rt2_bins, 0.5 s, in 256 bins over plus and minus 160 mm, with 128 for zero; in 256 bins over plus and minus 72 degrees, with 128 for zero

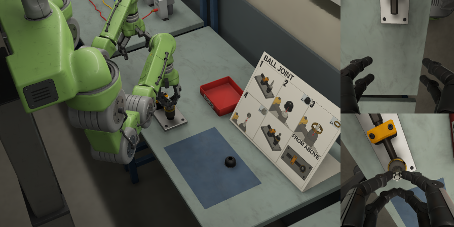R 418 188 116, 0 -1 -100, 93 -37 0, 11, tips 19 -13 146, 18 14 146, -18 4 146, -18 -6 146. L 413 471 180, 0 -1 -100, -100 0 0, 90, tips 18 53 146, 18 -53 146, -18 -53 146, -18 53 146. Base. Camera -70 -1061 1260, 27 69 -67, 90 -43 -8

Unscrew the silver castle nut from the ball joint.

0 128 128 128 128 128 128 227 128 115 134 126 147 137 128 150 139 128 106 139 128 128 128 128 128 128 73 128 128 128 128 128 128 128 128 128 128 128 128 128 128 128
